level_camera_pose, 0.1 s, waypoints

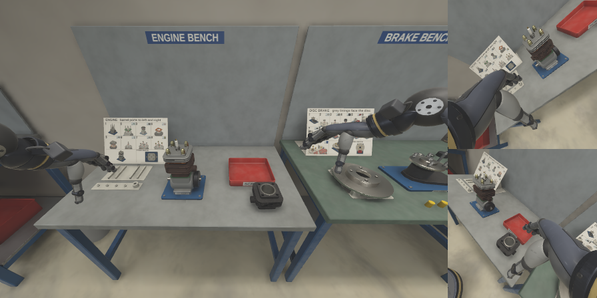R 289 264 364, -29 96 -6, -41 -7 91, 96, tips 15 -12 123, 21 106 124, 4 106 125, -13 107 122, -28 104 102. L -364 313 308, 0 100 0, -9 0 -100, 96, tips 15 12 123, 21 -106 124, 4 -106 125, -13 -107 122, -28 -104 102. Base. Head 5 33. Camera 623, 0 54 84, 100 0 0
R572566341471596494459493591096t500500500i500500500m500500500r500500500l500500500 L409578327500600500491500400096t500500500i500500500m500500500r500500500l500500500 B500500500 E500500

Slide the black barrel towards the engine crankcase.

R565581351482598493426491567096
